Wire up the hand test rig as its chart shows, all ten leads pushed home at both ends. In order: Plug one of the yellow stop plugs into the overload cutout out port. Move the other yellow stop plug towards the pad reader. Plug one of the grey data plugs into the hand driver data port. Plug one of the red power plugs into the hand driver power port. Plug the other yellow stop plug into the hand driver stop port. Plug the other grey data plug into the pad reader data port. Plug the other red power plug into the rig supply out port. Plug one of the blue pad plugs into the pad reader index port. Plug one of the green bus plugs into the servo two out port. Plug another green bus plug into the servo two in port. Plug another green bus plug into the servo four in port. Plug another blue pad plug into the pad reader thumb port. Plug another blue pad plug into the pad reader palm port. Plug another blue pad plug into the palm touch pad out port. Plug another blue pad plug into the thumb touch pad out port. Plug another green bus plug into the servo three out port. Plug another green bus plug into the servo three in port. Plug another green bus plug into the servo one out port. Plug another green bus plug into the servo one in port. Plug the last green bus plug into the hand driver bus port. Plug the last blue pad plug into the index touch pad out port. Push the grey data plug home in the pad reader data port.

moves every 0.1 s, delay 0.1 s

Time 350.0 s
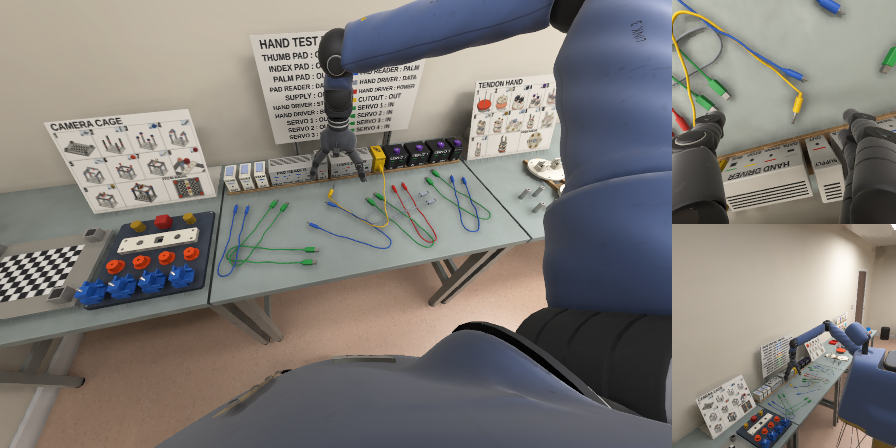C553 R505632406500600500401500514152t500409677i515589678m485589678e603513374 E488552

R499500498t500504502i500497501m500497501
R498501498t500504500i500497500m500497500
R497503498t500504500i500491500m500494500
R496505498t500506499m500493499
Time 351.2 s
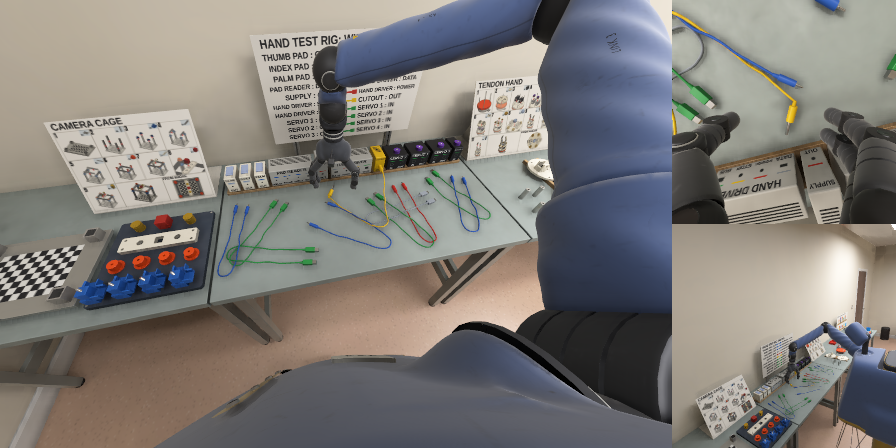C553 R501640404500600501401500514108t500430677i515561678m485560678e600518377 E488552

R496507497t500509500i500488500m500488500
R496507497t500509500i500488500m500488500e496505503
R495507498t500510500i500488500m500488500
R496506498t500510500i500488500m500488500
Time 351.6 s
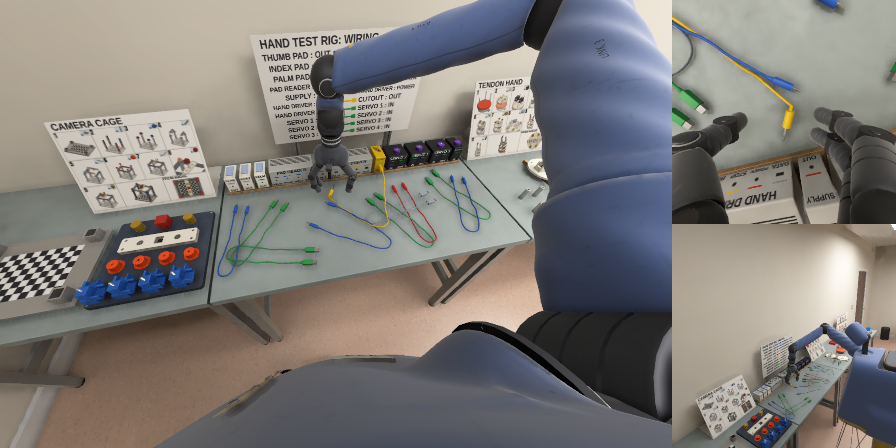C553 R500644403500600501401500514083t500441677i515546678m485546678e598520378 E488552

R497504498t500509500i500488500m500488500
R498502498t500512500i500488500m500488500
Rt500512500i500488500m500488500
Rt500512500i500489500m500489500
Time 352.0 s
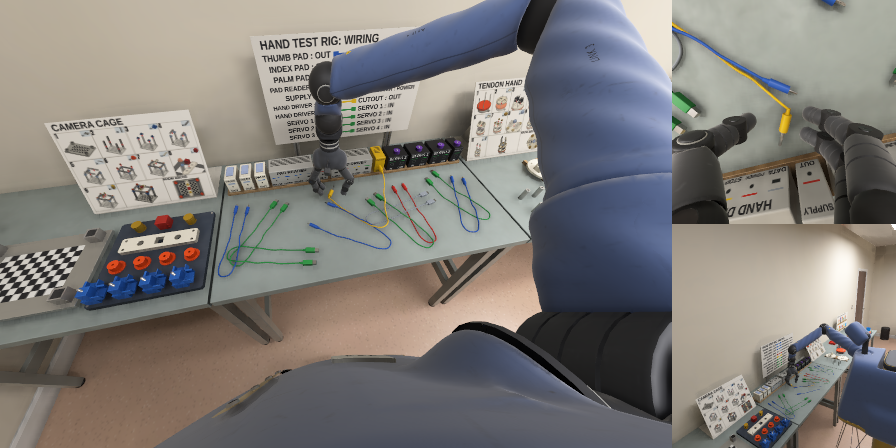C553 R499647403500600501401500514056t500453677i515532678m485531678e596522379 E488552

Rt500513500i500494500m500495500
Rt500513500i500496500m500496500
Rt500513500
Rt500503499i500496499m500496499
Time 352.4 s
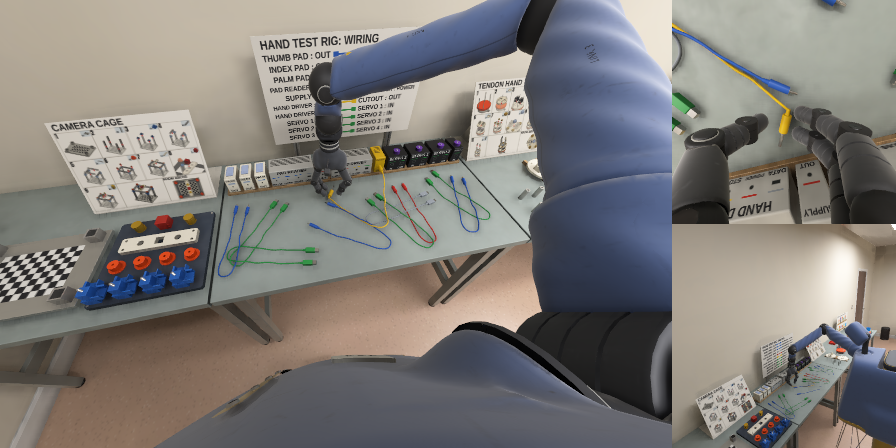C553 R499647403500600501401500514030t500470677i515522678m485522678e597522379 E488552

Rt500504500i500499500m500499500
R499499499
R499501499t500503500i500501500m500501500
R498503499m500501500
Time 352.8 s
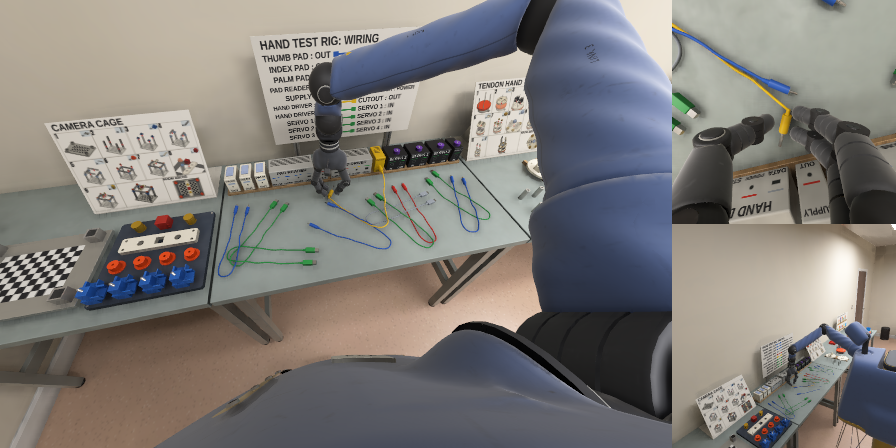C553 R499647403500600501401500514021t500477677i515520678m485520678e597522379 E488552

R498504500
R499505500
R499505499
R499504499
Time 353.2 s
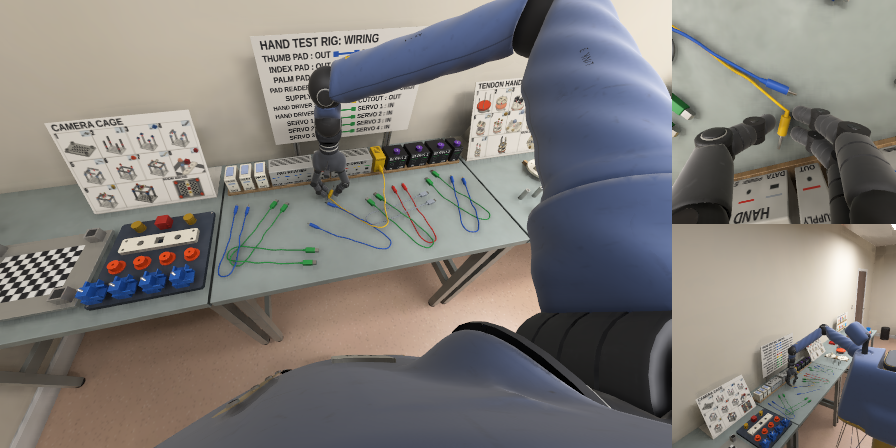C553 R498650403500600501401500514020t500478677i515520678m485520678e596523380 E488552

R499503500
R499502500
R499501499
hold
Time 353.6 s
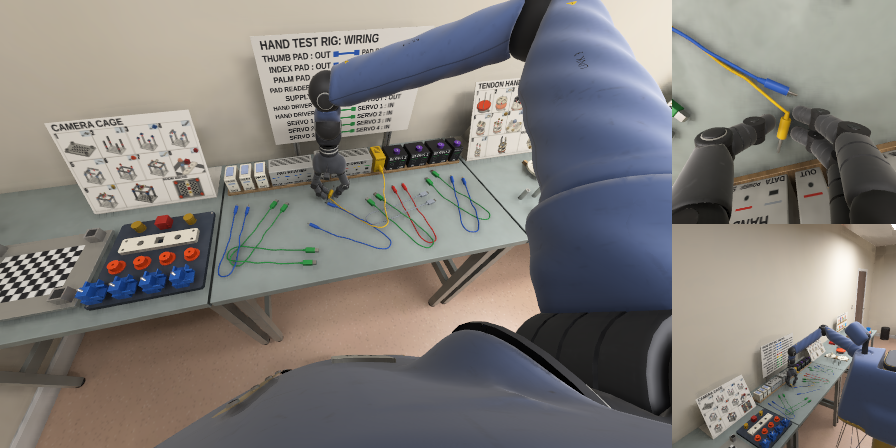C553 R498652403500600501401500514020t500478677i515520678m485520678e595525380 E488552

hold
R499499499499500500500
hold
hold
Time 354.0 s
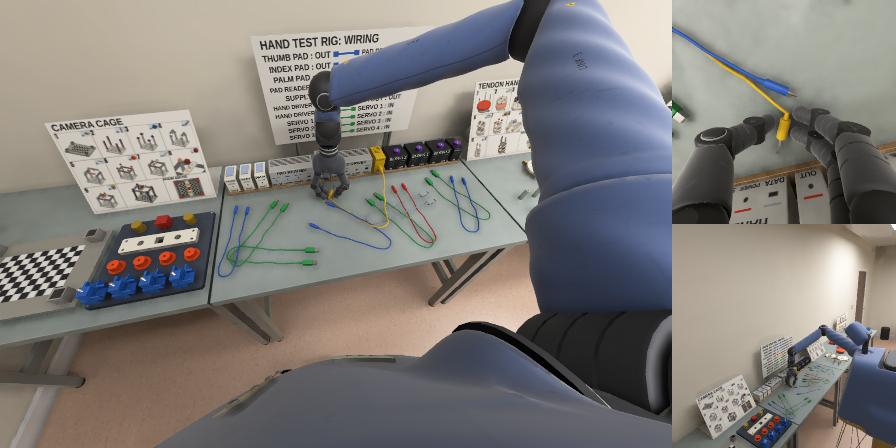C553 R498652403500600500401500514020t500478677i515520678m485520678e595525380 E488552

hold
Rt500505500i500495500m500495500
hold
Rt500505500i500495500
Rt500505500i500495500m500495500
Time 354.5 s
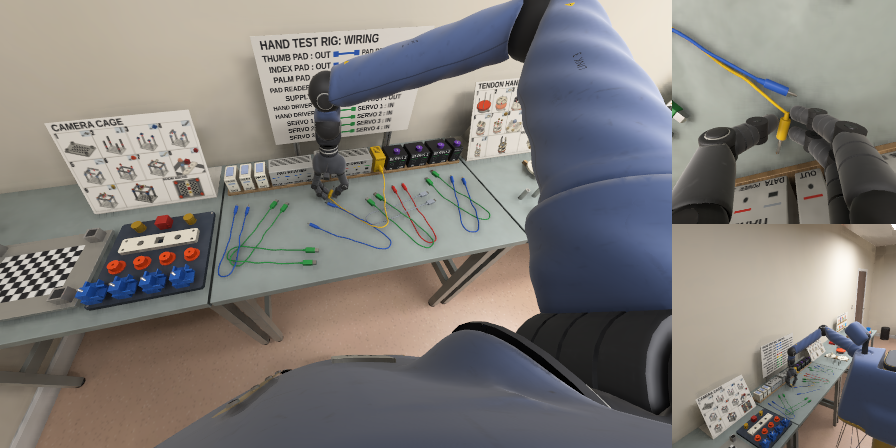C553 R498652403500600500401500514012t500482677i515516678m485517678e595525380 E488552

Rt500505500i500495500m500495500
Rt500501500i500499500m500499500
Rt500504498i500497499m500497499
Rt500509496i500494497m500494497
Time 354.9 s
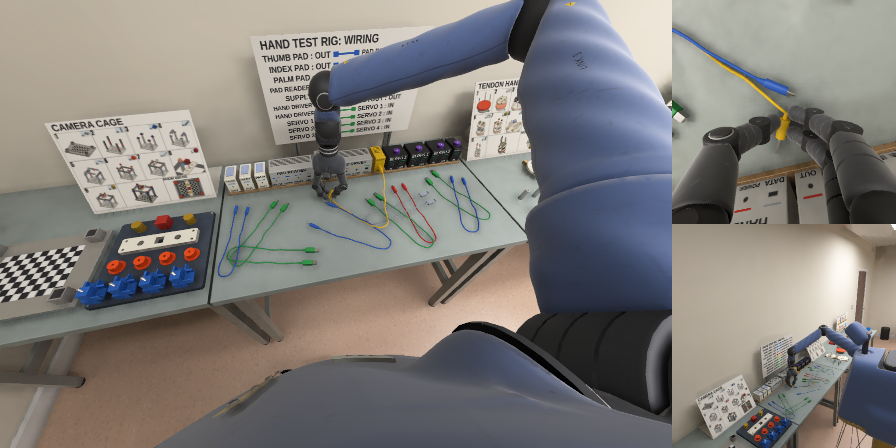C553 R498652403500600500401500514008t500484677i515514679m485515679e595525380 E488552

Rt500513494i500491496m500491496
Rt500513495i500490496m500490496
Rt500511496i500491497m500491497
Rt500507497i500494498m500494498
Rt500504499i500497499m500496499
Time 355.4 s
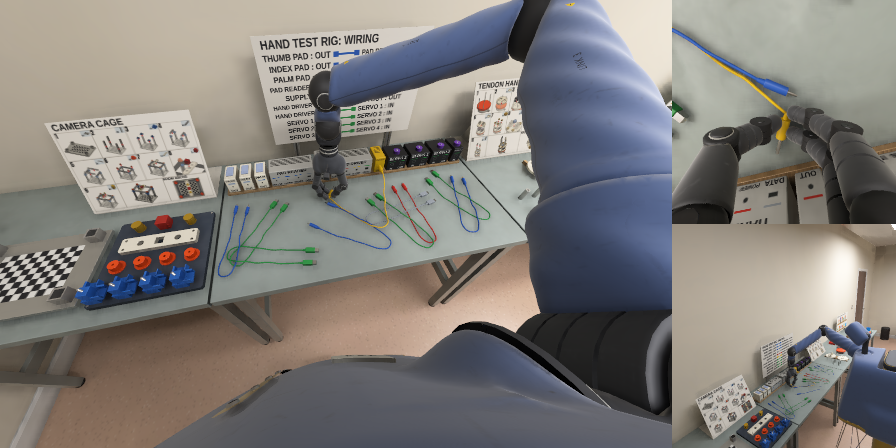C553 R498652403500600500401500514005t500486676i515513678m485514678e595525380 E488552

R500498499
R500496499
R499493499
R499488499t500505498i500496499
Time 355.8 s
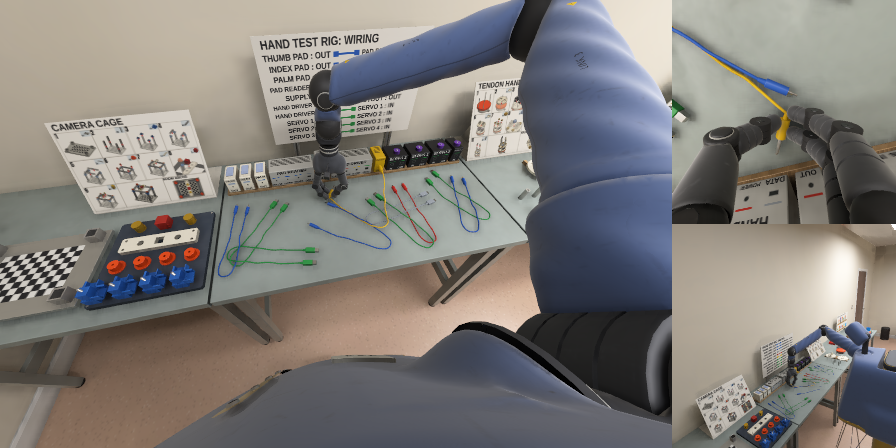C553 R498651403500600500401500514006t500485677i515513678m485514678e596525380 E488552

R501484499
R503480500501499500500
R507482501500496500500t500504499i500497499m500496499
R513488501499493499500t500503499i500497499m500497499
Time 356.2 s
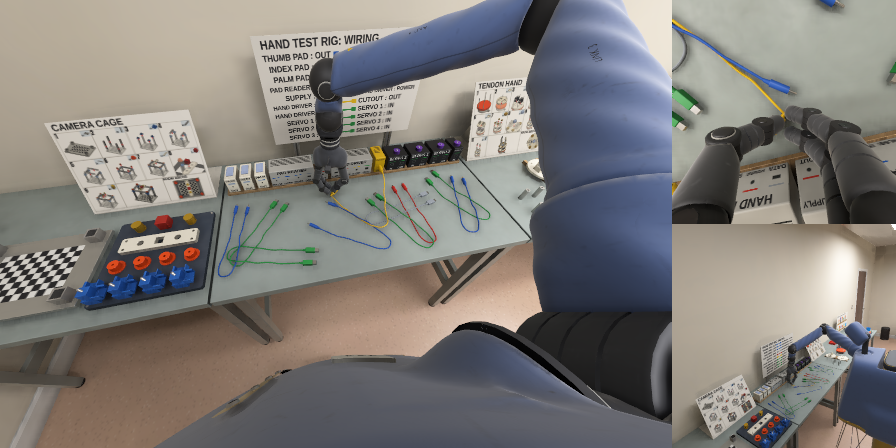C553 R500644404500600500401500511000t500490675i515510677m485510677e598521378 E488552

R499499499500500500500t500500502i500499501m500499501
Rt500501502i500498501m500498501
Rt500499501i500501501m500501501
Rt500504498i500497499m500497499
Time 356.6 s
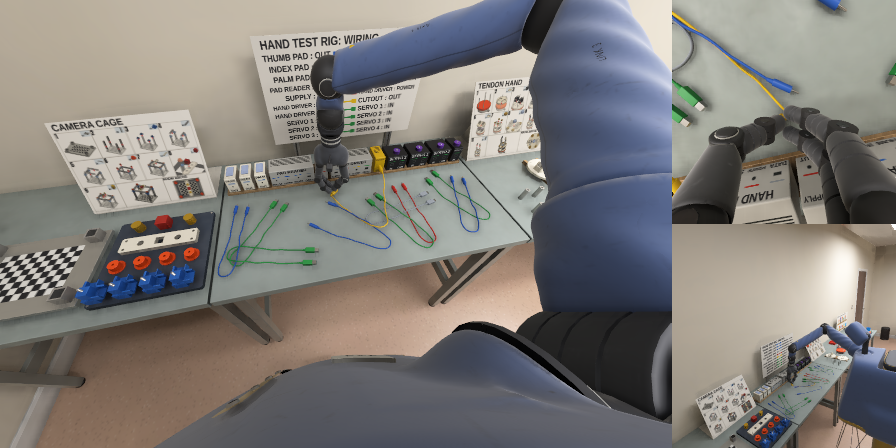C553 R500644404500600500401500511000t500491677i515508678m485509678e598521378 E488552

Rt500509496i500493497m500493497
Rt500512495i500490496m500490496
R499499499t500503499i500499500m500499500
Rt500479509i500514505m500514505
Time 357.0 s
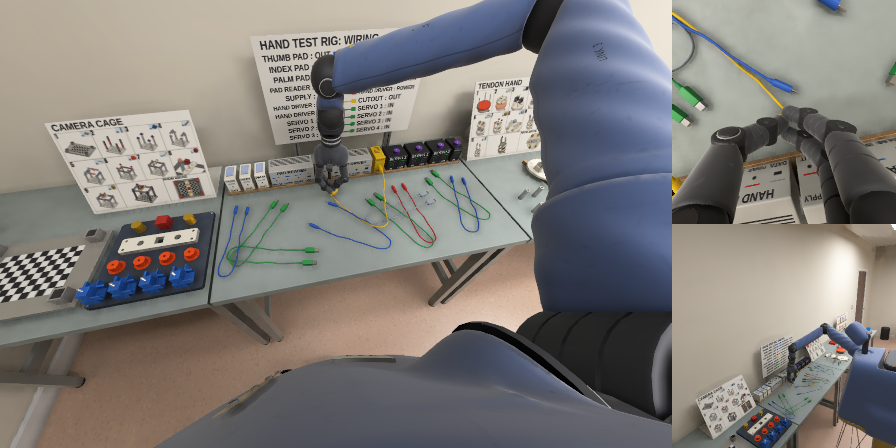C553 R500644404500600500401500511000t500495675i515506677m485506677e598521378 E488552

Rt500444510i500545509m500545509
Rt500425502i500571503m500571503
Rt500440494m500557499
Rt500469493
